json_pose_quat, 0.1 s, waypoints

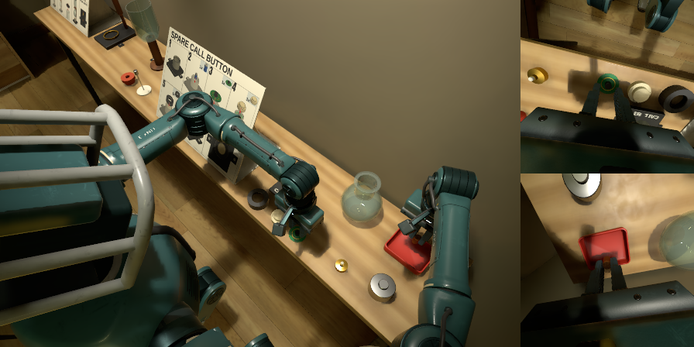R 584 -256 76, 0 0 -100, -6 100 0, 13. L 409 -44 42, 0 0 -100, -6 100 0, 26. Base. Camera 130 -321 817, 33 49 -81, 76 -64 -8
{"right": {"position": [0.584, -0.256, 0.076], "rotation": [0.001, 0.031, -1.000, -0.001], "gripper": 0.013}, "left": {"position": [0.409, -0.044, 0.042], "rotation": [0.002, 0.030, -1.000, -0.001], "gripper": 0.026}, "base": [0.000, 0.000, 0.000]}

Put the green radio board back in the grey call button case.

{"right": {"position": [0.584, -0.257, 0.077], "rotation": [-0.001, 0.031, -1.000, -0.002], "gripper": 0.008}, "left": {"position": [0.409, -0.041, 0.023]}}
